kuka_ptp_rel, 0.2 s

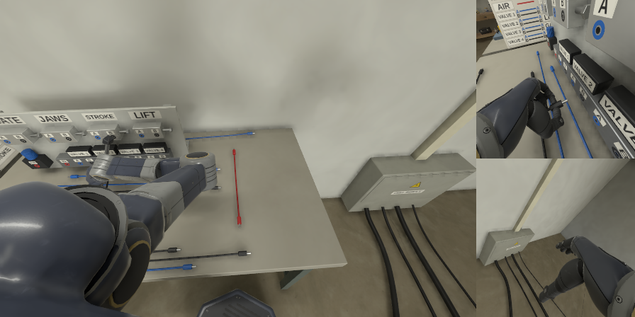R joints 76 79 -56 103 41 -87 43, 511 -477 1225, 28 -20 -94, 77 -53 34, 96, tips 15 -12 123, 21 106 124, 4 106 125, -13 107 122, -28 104 102. L joints 15 60 98 82 -41 -37 16, 304 696 903, 43 23 -88, 48 -87 1, 1, tips 19 -34 105, 19 -57 107, 6 -45 62, -10 -43 56, -22 -42 51. Torso joints 653. Base. Head 25 48. Camera 105 33 1513, 61 28 -74, 42 -91 0

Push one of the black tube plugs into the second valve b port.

R: PTP_REL {A1 0.06, A2 -0.01, A3 0.03, A4 0.04, A5 0.03, A6 0.00, A7 -0.02}
L: PTP_REL {A1 0.94, A2 0.40, A3 -0.07, A4 -2.63, A5 -2.05, A6 1.60, A7 1.83}
L: GRIP(0.0)
L: SET_thumb({thumb_x -0.5, thumb_y 1.6, thumb_z 1.7})
L: SET_index({index_x -0.2, index_y -1.9, index_z 1.8})
